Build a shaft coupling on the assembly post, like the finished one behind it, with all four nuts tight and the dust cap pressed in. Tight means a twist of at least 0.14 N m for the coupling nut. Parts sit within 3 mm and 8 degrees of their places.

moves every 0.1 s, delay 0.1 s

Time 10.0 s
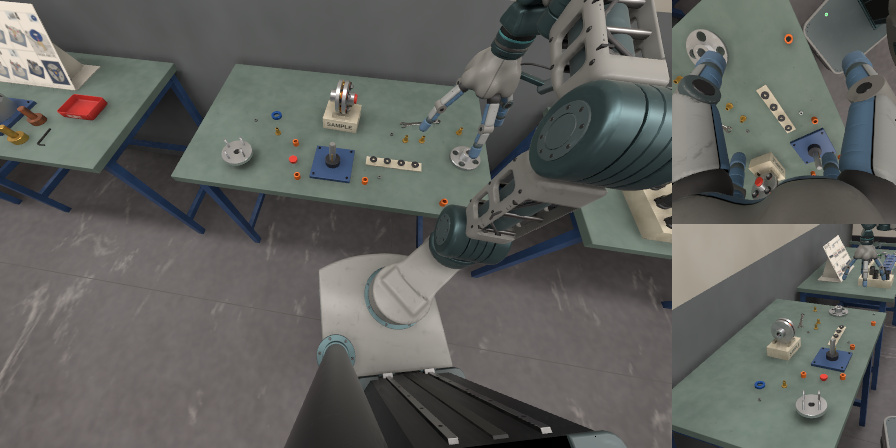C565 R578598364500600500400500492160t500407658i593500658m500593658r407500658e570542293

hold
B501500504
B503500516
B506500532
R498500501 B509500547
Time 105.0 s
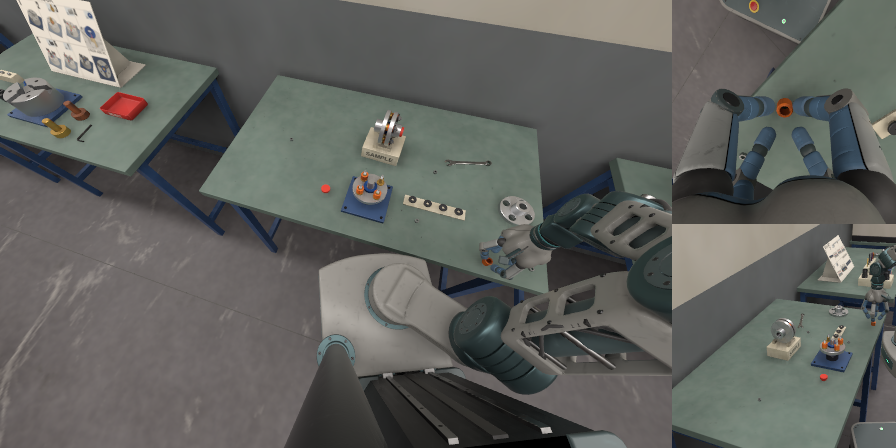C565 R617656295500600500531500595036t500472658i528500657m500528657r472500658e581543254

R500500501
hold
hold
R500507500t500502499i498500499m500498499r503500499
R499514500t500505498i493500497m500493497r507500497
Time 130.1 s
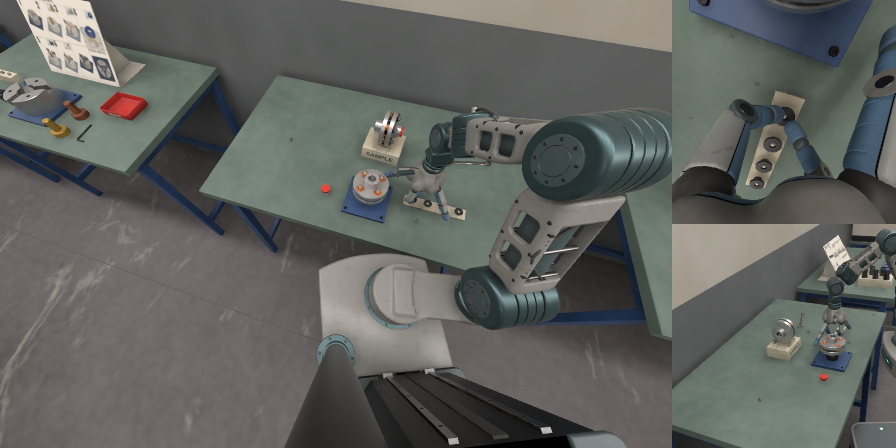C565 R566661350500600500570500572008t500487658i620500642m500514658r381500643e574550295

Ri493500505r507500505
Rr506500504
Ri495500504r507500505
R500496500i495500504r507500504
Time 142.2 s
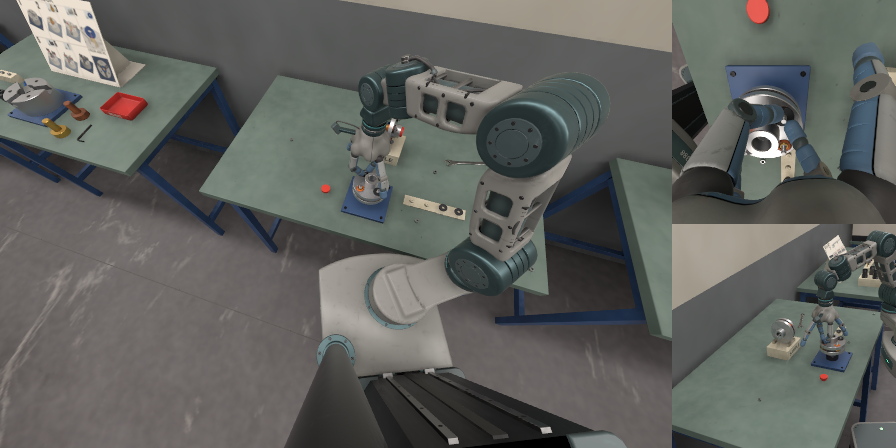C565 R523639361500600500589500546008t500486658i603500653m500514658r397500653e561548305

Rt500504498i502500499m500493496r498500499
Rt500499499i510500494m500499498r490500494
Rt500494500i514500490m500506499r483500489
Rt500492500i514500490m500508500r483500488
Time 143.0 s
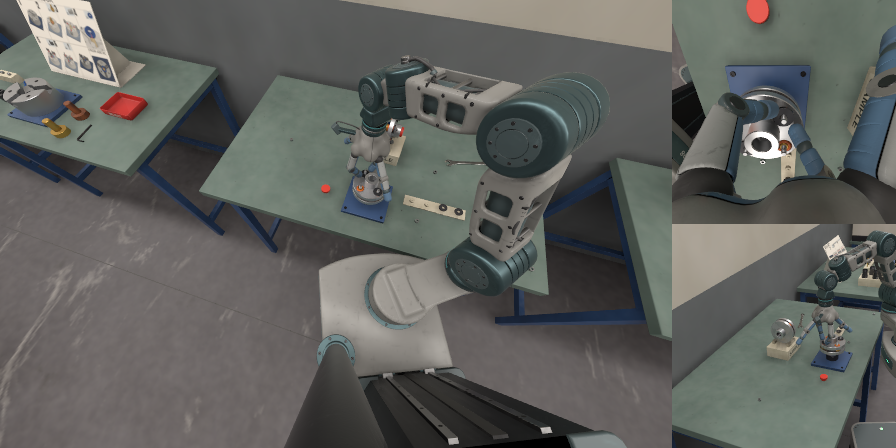C565 R523639360500600500589500546024t500478657i622500639m500521658r377500639e561548305

hold
hold
R500494500t500493500m500507500
R500488500
R500482500
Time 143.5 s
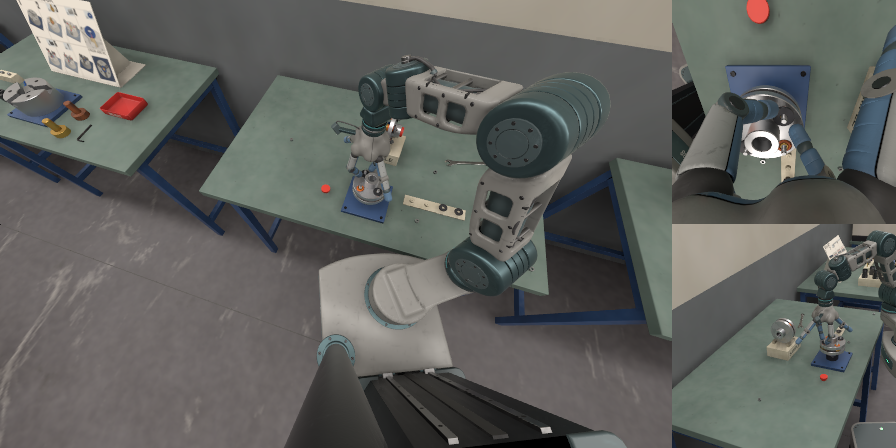C565 R523637360500600500589500546030t500475657i624500638m500524658r376500638e561548304

R502479500500499500500
R511476497500495500500
R523477493500490500500
R537489489500487500500
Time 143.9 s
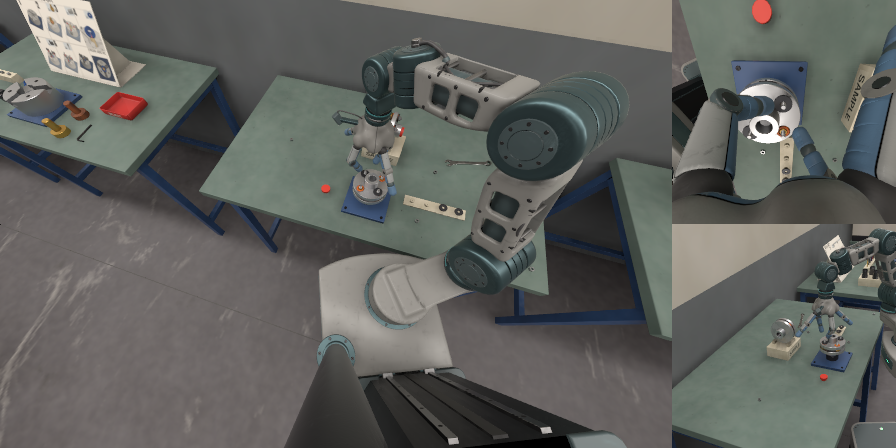C565 R526628360500600500587500550038t500471657i624500638m500528658r376500638e566546299

R546503488499485500500
R550514487499484500500
R549519487500484499500
R547521486500485499500
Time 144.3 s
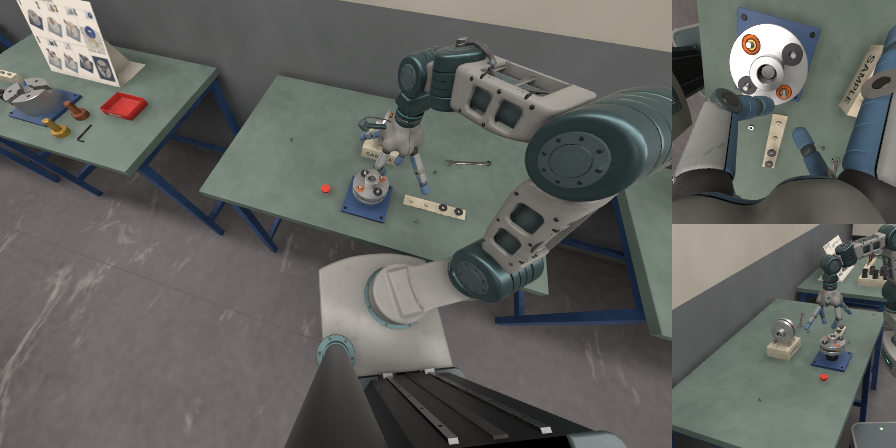C565 R543629355499600500575501566038t500471657i624500638m500529658r376500638e571544292

R547522487500485500500
R547523487500485500500
R547523487500485499500
R546523487500485499500e507504492
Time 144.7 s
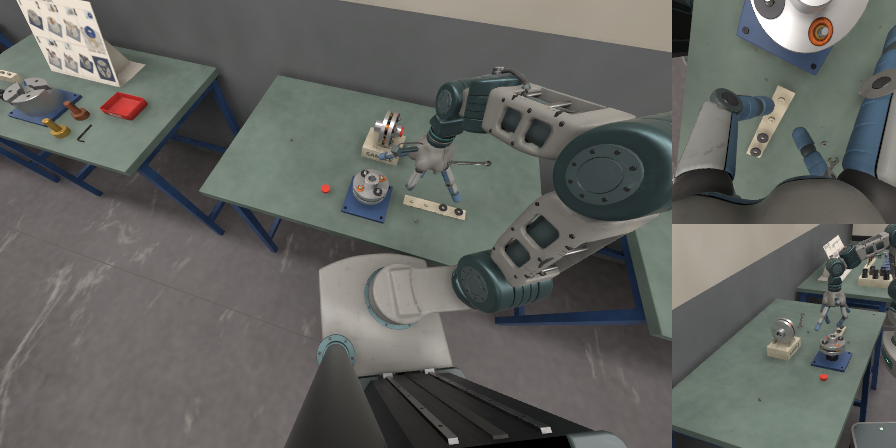C565 R563639349499600500558500581038t500471657i624500638m500529658r376500638e576544285

R545524487500485500500e508506495
R543525487500485500500
R540525489500486499500
R530522493500491499500
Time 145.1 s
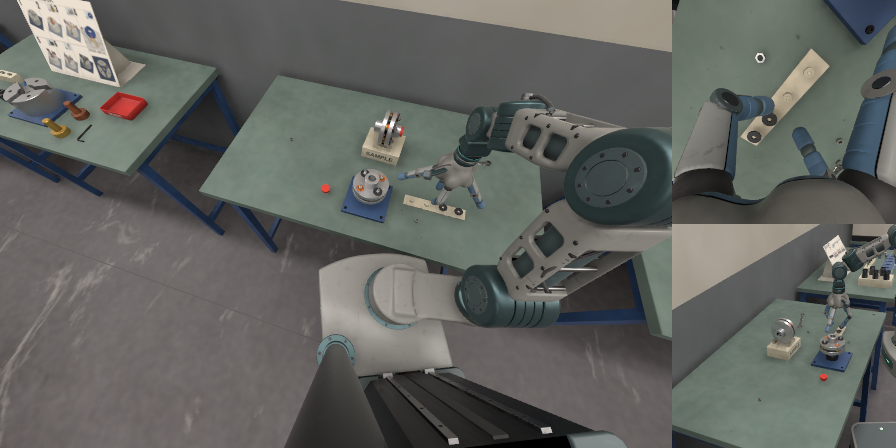C565 R584650343499600500536501593038t500471657i624500638m500529658r376500638e581546284

R519517495
R509509498501499499500
R503503499
R499500499500500500500
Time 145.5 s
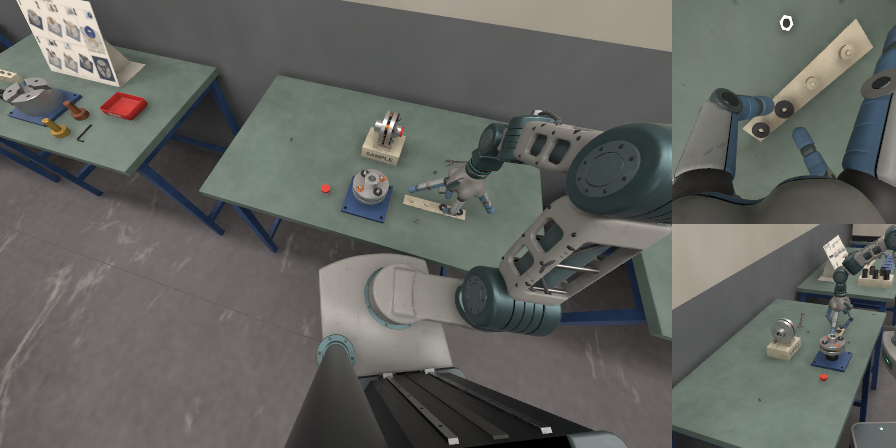C565 R591656341500600500531500595038t500471657i624500638m500529658r376500638e583547285

R499500500
hold
Rt500505500m500494500
R500505500
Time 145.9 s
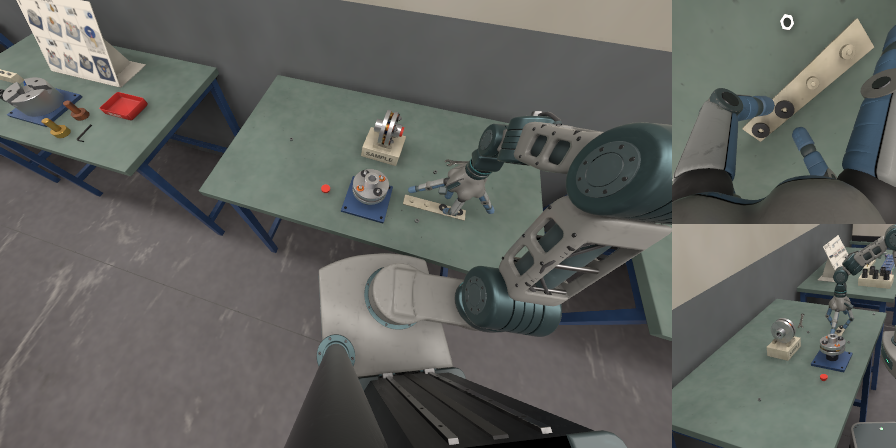C565 R591656341500600500531500595038t500471657i624500638m500529658r376500638e583547285

R500511500t500505500m500494500
R500512500t500501500m500497499
R499510501t500505498i498500502m500493497r502500502
Rt500502499i499500500m500496498r500500499
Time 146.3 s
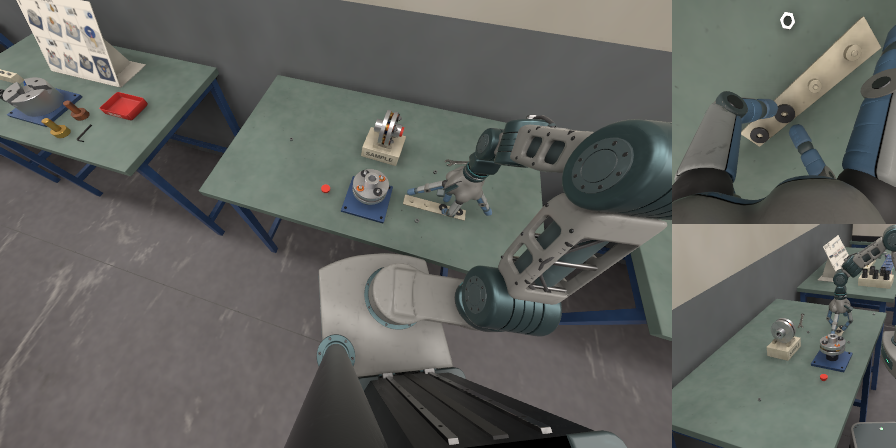C565 R591660341500600500531500595027t500476657i624500638m500523658r376500638e583548288

R500502500t500504498i498500502m500493497r502500502
Rt500503499i495500505m500495498r505500505
Ri493500506r507500506
Rt500500502i502500498m500501503r498500498
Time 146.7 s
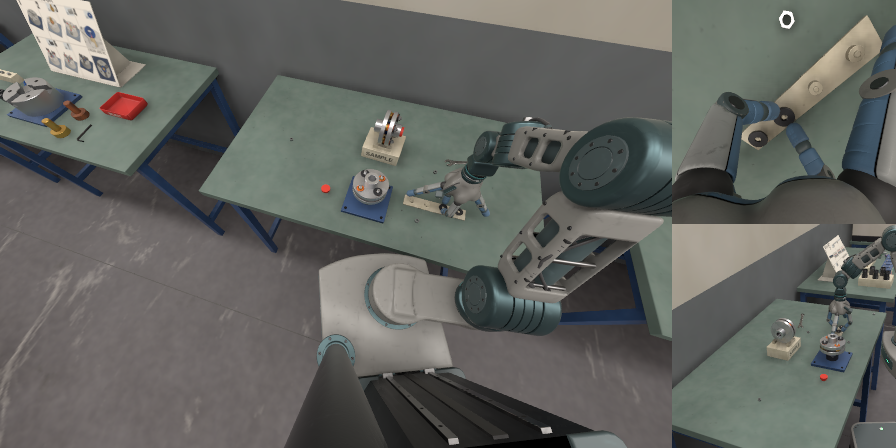C565 R591661342500600500531500595015t500481655i621500641m500515655r379500641e583548289

Rt500500502m500501503
Rt500501502
Rt500504501m500497501
Rt500505500m500496500
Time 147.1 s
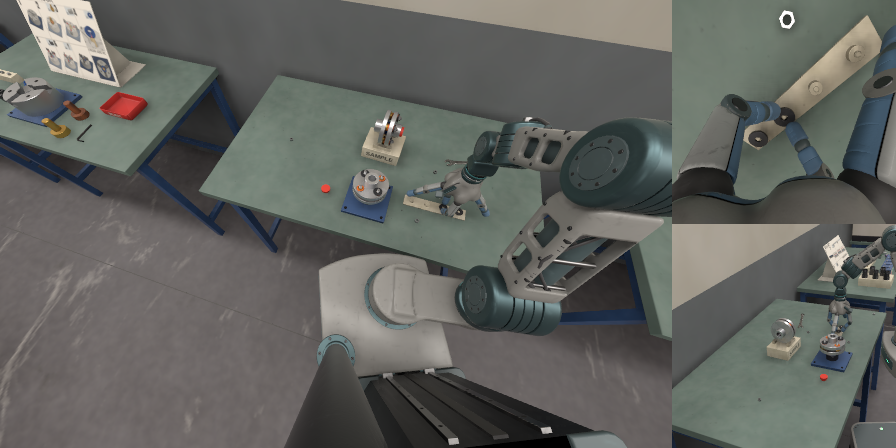C565 R591661341500600500531500595016t500481658i623500639m500516657r377500639e583548289

Rt500500499m500495500
Rm500495500
Rt500501500m500499500
Rt500505499i498500502m500496498r502500502
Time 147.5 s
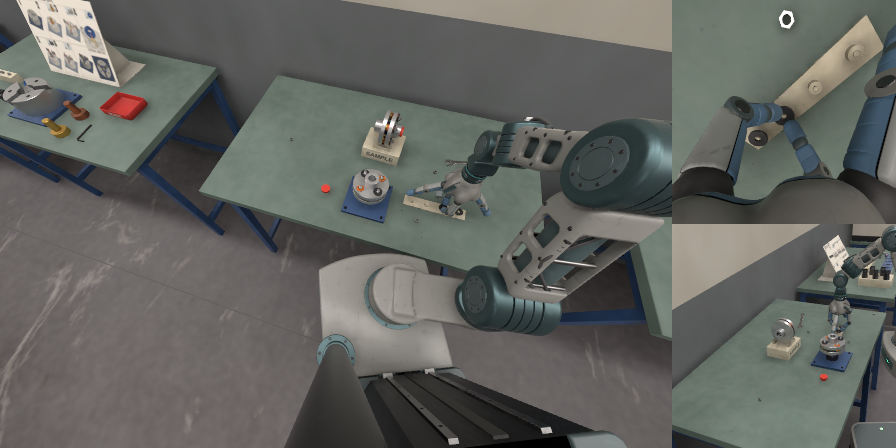C565 R591661342500600500531500595010t500483657i624500638m500512658r376500638e583548288

Rt500507498i493500506m500494496r507500506
hold
Ri493500505r507500505
Ri493500505r507500505
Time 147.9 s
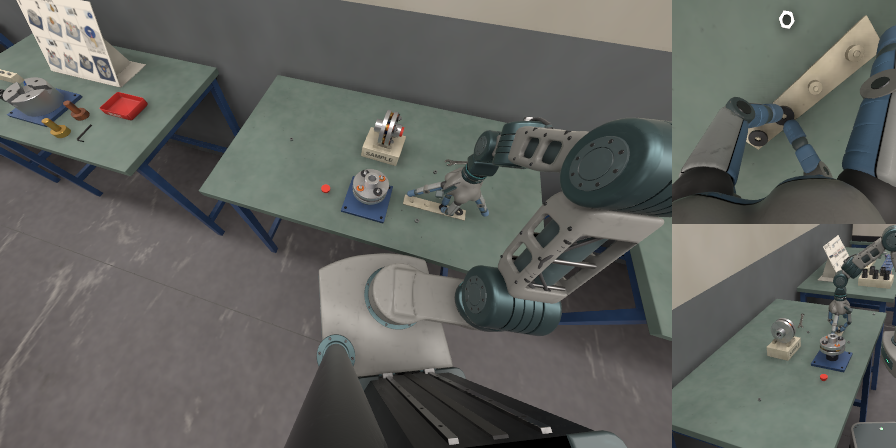C565 R591661342500600500531500595008t500485657i619500643m500513657r381500643e583548288

Ri493500505r507500505
Ri493500505r507500505
R500500500i493500505r507500505
R500495500i493500504r507500504
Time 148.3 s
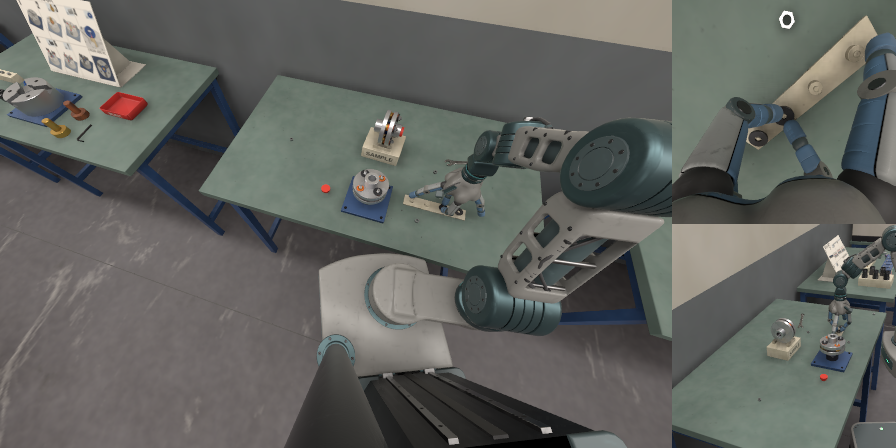C565 R591661342500600500531500595008t500485657i611500648m500513657r389500648e583548288

R498488501500499500500
R490476503500494500500i496500502r504500502
R480466505500488500500
R469463508500484500500
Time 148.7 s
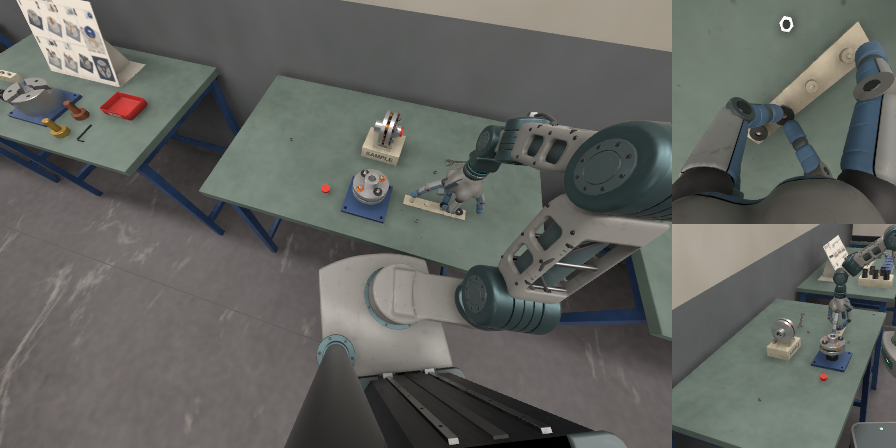C565 R590656342500600500527500596008t500485657i604500652m500513657r396500652e582546286

R462464510500482500500
R457466512500481500500
R455468513500481500500
R454470512499482500500
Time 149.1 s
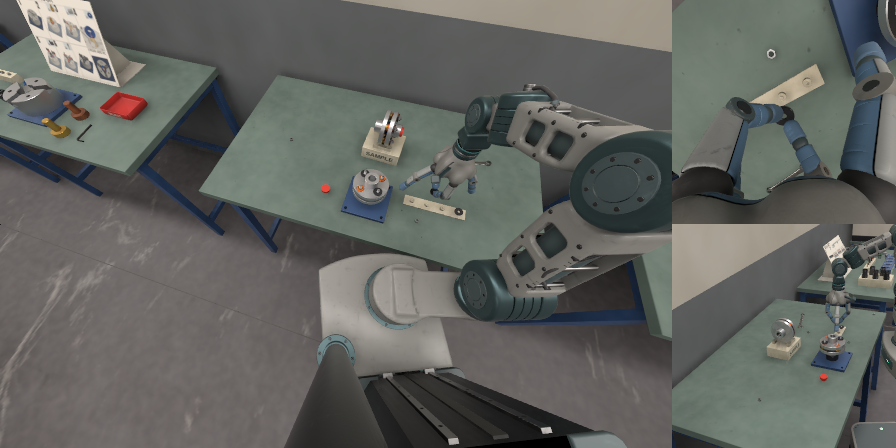C565 R575640346500600501502499600008t500485657i603500653m500513657r397500653e578543281

R453471513499482500500
R452474513499481500500
R451478513500481500500
R452488513500482501500i499500501r501500501
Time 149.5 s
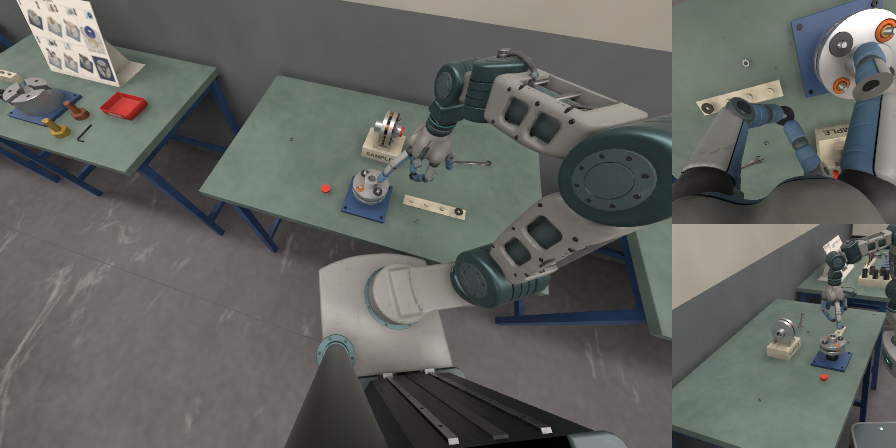C565 R555628351501600500475500597008t500485657i603500653m500513657r397500653e575543285

R455500512500484501500
R470512508500490500500e486506518
R485518504
R497513500
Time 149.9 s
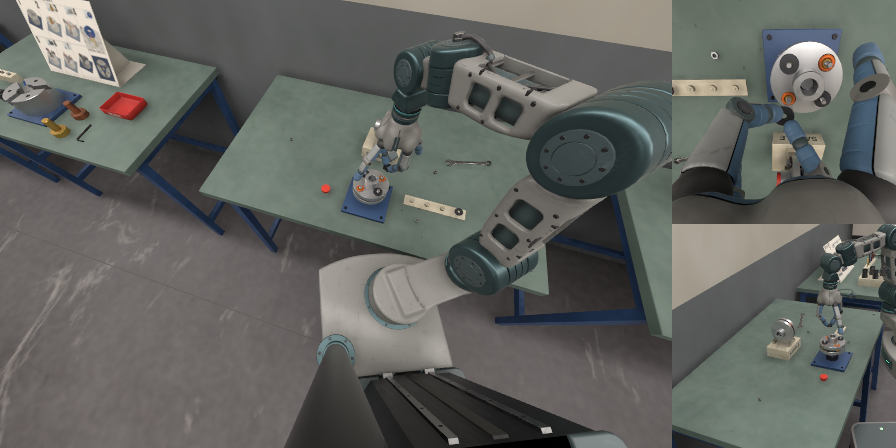C565 R537628356501600500454500589008t500485657i603500654m500513657r397500654e569545295

R500505500500500501500
hold
hold
hold
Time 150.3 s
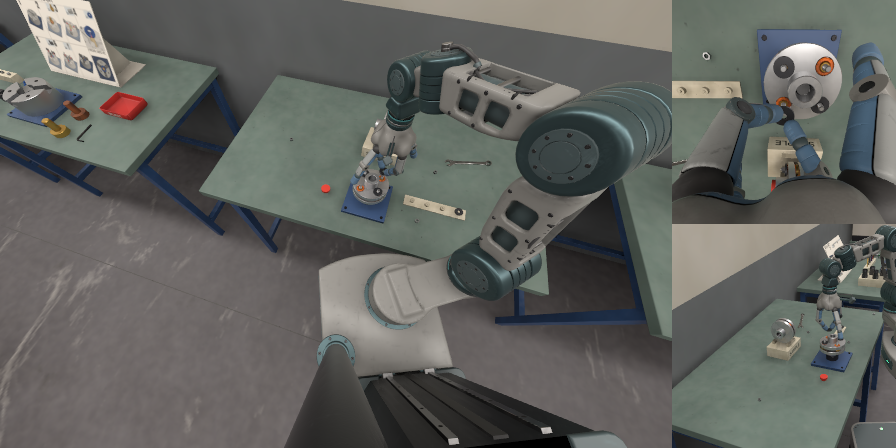C565 R536630356500600500454500589008t500485657i603500654m500513657r397500654e569545295

hold
R500504500
R500507501
R500509501
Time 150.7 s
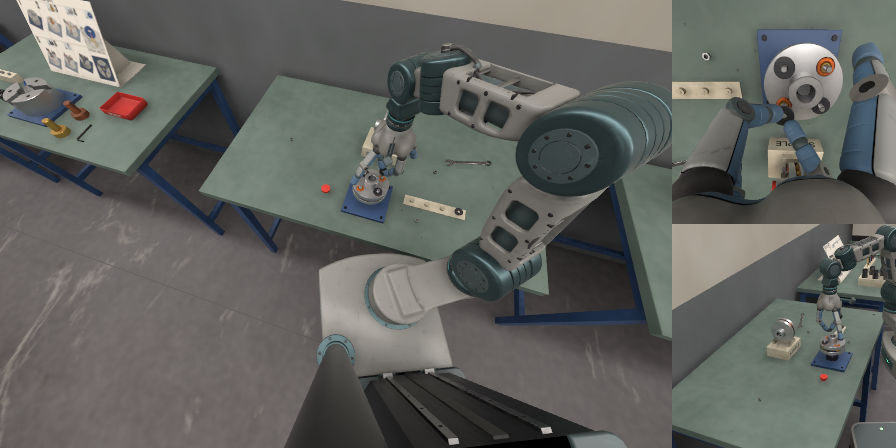C565 R536631356500600500454500589008t500485657i603500654m500513657r397500654e569545295

R501510501
R501510501
R500510501
R500511500
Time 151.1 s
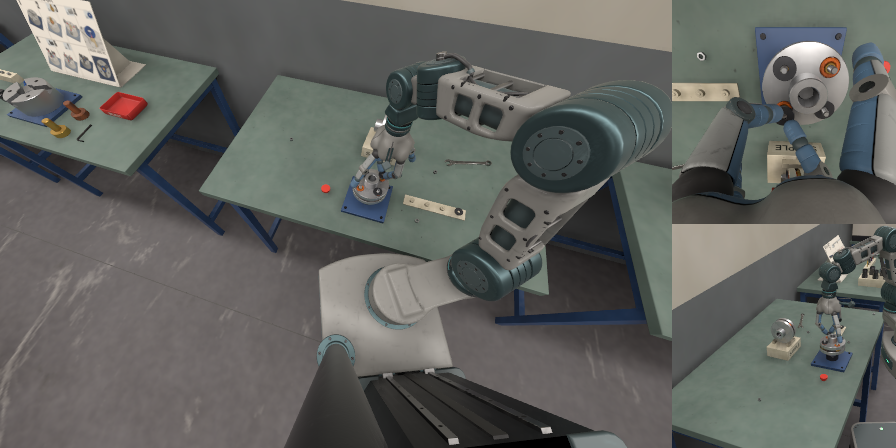C565 R536636357500600500454500589008t500485657i603500654m500513657r397500654e568545297

R500510500
R500506500
hold
hold
